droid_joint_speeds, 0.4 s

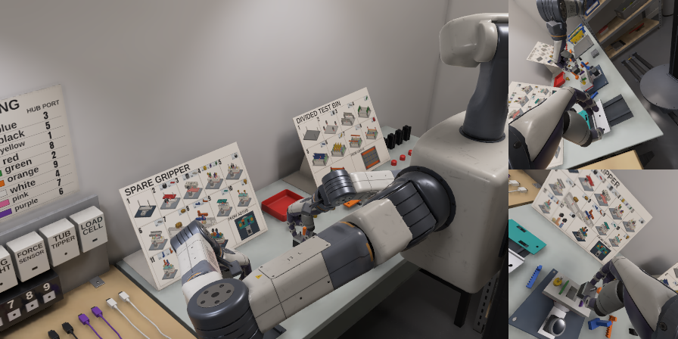R joints 40 20 -69 110 11 -91 69, 483 -5 136, 0 0 -100, 100 3 0, 13, tips 15 26 124, 15 63 125, 7 45 63, -10 42 56, -22 42 51. L joints 42 75 -62 108 108 -57 -67, 415 297 169, 0 0 -100, -9 100 0, 31, tips 14 -24 125, 24 -70 125, 7 -70 125, -10 -40 66, -22 -39 60. Torso joints 817. Base. Camera -325 947 1059, 63 -60 -50, -69 -72 0

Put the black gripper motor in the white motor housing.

[-0.02, -0.06, -0.07, -0.11, -0.08, 0.04, 0.09, 1.00, 0.000, 0.000, 0.000, 0.000, 0.000, 0.000, 0.000, 0.000, 0.000, 0.000, 0.000, 0.000, 0.000, 0.000, 0.000, 0.00, 0.00, 0.00, -0.01, 0.01, 0.00, -0.02, 0.67, 0.000, 0.000, 0.000, 0.000, 0.000, 0.000, 0.000, 0.000, 0.000, 0.000, 0.000, 0.000, 0.000, 0.000, 0.000, 0.000, 0.000, 0.000, 0.000]
